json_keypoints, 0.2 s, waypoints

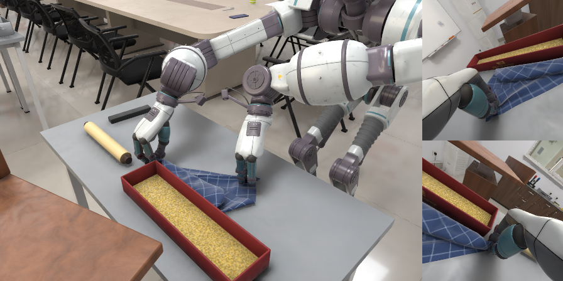R 934 -105 801, 0 0 -100, 100 0 0, 0, tips 19 51 153, 31 63 155, 5 62 155. L 795 121 801, 0 0 -100, -79 -61 0, 0, tips 21 -49 154, 33 -62 155, 6 -59 154. Base. Camera 1303 581 1363, -54 -64 -55, -76 65 -2
{"right": {"points": [933.3, -104.8, 920.5, 923.6, -105.2, 800.5, 943.6, -105.1, 800.6], "thumb": [19.4, 51.2, 153.2], "index": [30.5, 63.4, 154.9], "middle": [4.9, 61.7, 154.9]}, "left": {"points": [794.5, 121.6, 921.0, 786.8, 115.3, 801.0, 802.5, 127.6, 801.0], "thumb": [20.9, -48.5, 154.1], "index": [32.5, -61.7, 154.7], "middle": [5.6, -59.5, 153.9]}, "base": [0.0, 0.0, 0.000]}

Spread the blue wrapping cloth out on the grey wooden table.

{"right": {"points": [933.2, -104.9, 923.5, 923.1, -105.2, 803.5, 943.1, -105.1, 803.5], "thumb": [24.4, 80.4, 140.6], "index": [28.5, 43.9, 146.6], "middle": [6.6, 50.9, 149.1]}, "left": {"points": [794.6, 121.1, 923.0, 786.2, 115.4, 803.0, 802.1, 127.6, 803.0], "thumb": [25.2, -80.8, 140.6], "index": [28.0, -42.1, 145.4], "middle": [6.9, -52.2, 149.8]}, "base": [0.1, 0.1, 0.000]}
